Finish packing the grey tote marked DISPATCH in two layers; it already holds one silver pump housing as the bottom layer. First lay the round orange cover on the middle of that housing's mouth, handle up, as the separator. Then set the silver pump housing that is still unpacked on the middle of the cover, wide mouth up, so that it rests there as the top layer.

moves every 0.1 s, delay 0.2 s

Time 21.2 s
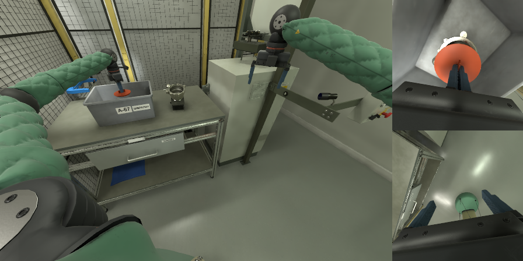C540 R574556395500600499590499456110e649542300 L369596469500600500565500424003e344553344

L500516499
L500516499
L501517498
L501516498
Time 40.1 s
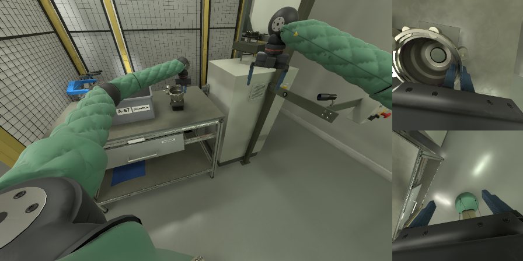C540 R573557395500600499590499456110e648543300 L475608495497597522600502506013e398561382

L502486496
L503483495e510496504
L504482495e511495504
L505483495
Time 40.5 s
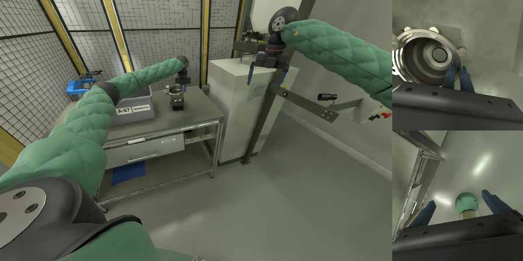C540 R574557394500600499590499456110e648543299 L475606494497598522600502506012e398561381

R501498497 L505485496
L504489497
R500498498 L502490498
hold
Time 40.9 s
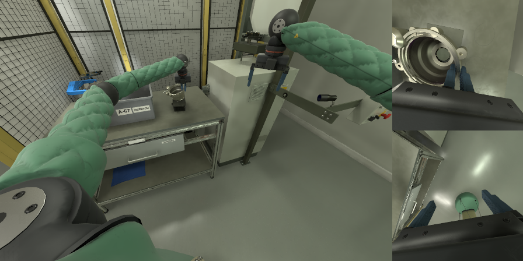C540 R574558394500600499590499456110e649544299 L476604493499598521600500505011e397560381

hold
L502492498501500502500
L502493498501500503500
L504495498501499504500
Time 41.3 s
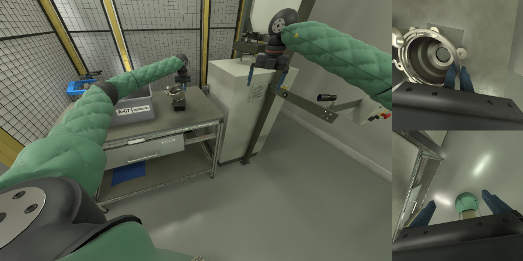C540 R574558394500600499590499456110e648544299 L476604493500598521600499505011e397560381

L504496499501499505500
L505498499501499506500
L505498499500500506500
L505499498500500506500
